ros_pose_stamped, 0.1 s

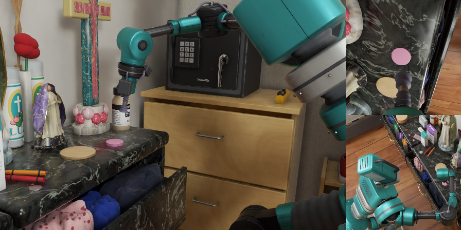R 509 -91 92, 18 3 -98, -94 -29 -18, 40. Camera 5 691 296, 41 -89 -22, -90 -42 3
pose: {position: {x: 0.5087, y: -0.0906, z: 0.0919}, orientation: {x: -0.801, y: 0.591, z: -0.064, w: 0.066}}
gripper: {position: 0.0400}

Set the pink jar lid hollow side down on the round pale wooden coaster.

pose: {position: {x: 0.5272, y: -0.0827, z: 0.0679}, orientation: {x: -0.810, y: 0.586, z: -0.018, w: 0.020}}
